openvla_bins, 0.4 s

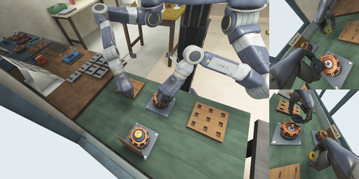R -23 25 677, 17 62 77, 38 68 -63, 16, tips 15 24 124, 15 67 125, 6 45 63, -10 43 56, -22 41 52. L 161 39 614, 17 62 77, 83 -51 22, 52, tips 15 -14 124, 24 -81 126, 6 -81 125, -10 -43 56, -22 -42 51. Base. Camera 1441, -17 -62 -77

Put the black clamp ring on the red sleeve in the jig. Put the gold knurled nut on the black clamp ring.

128 128 128 128 128 128 3 128 128 128 128 128 128 128 128 128 128 128 128 128 128 128 115 114 150 128 128 128 98 128 128 128 128 128 128 128 128 128 128 128 128 128 128 128 128 128 128
